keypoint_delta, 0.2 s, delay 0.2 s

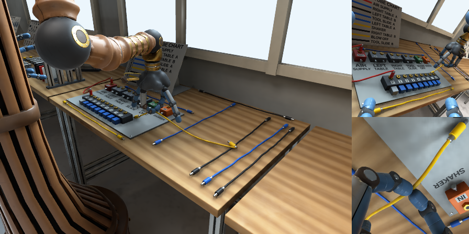R -89 429 925, 0 100 0, 61 0 79, 0, tips 0 -9 164, 121 0 175, 0 10 164, -122 0 174. L -664 261 1171, 98 -2 19, 5 -95 -32, 195, tips 0 110 179, 110 0 179, 0 -109 179, -109 0 179. Camera 505, 0 44 90, 100 0 0

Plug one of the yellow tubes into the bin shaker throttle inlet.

R503489498498501497503501504t500506495i500500499m500492495r500500500 L500500500500500501500500500t500501500i500500500m500500500r499500500
